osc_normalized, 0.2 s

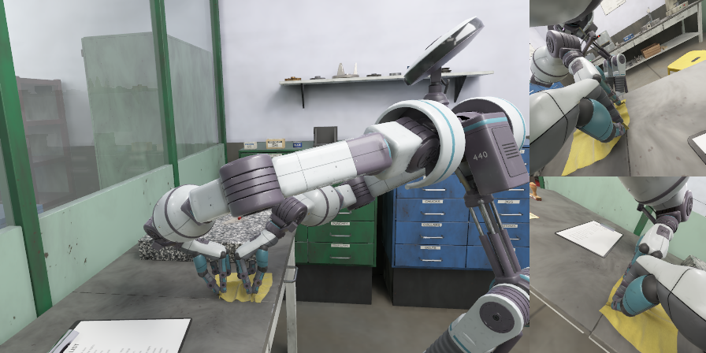R 328 563 876, -14 14 -98, 56 83 3, 0, tips 22 50 154, 25 64 155, 9 56 79. L 387 633 878, -22 -14 -97, 56 80 -24, 0, tips 23 -46 154, 26 -65 155, 9 -56 79. Camera -533 1104 1401, 80 -56 -19, -58 -81 -4

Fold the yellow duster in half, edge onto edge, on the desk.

[0.006, -0.004, 0.009, 0.000, 0.000, 0.000, 1.00, 0.000, 0.000, 0.000, 0.000, 0.010, 0.003, 0.000, 0.000, 0.000, 0.000, 0.000, 0.013, -0.003, 0.012, -0.001, 1.00, 0.000, 0.000, 0.000, 0.000, 0.000, 0.000, 0.000, 0.000, 0.000]
